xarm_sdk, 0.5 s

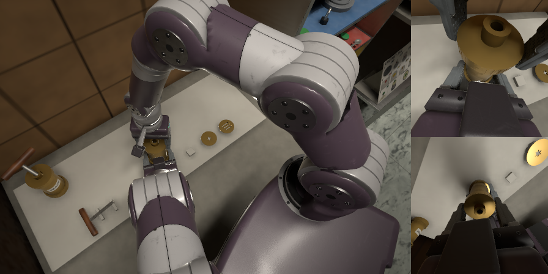R 451 -188 124, 0 0 -100, -87 -50 0, 67. L 447 -184 35, 59 -57 -57, -70 -72 0, 68. Base. Camera 185 44 822, 19 -42 -89, -86 -50 5
right.set_servo_cartesian([450.6, -187.9, 124.3, -179.9, 0.2, -60.0])
right.set_gripper_position(610)
left.set_servo_cartesian([446.9, -184.3, 35.1, -180.0, -55.0, -44.3])
left.set_gripper_position(611)
base.move(0.0, 0.0, 0.0)

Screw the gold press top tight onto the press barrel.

right.set_servo_cartesian([450.5, -188.0, 120.9, -180.3, 0.3, -80.8])
right.set_gripper_position(506)
left.set_servo_cartesian([447.0, -184.8, 34.2, -180.1, -55.0, -43.9])
left.set_gripper_position(506)
base.move(0.1, 0.0, 0.0)
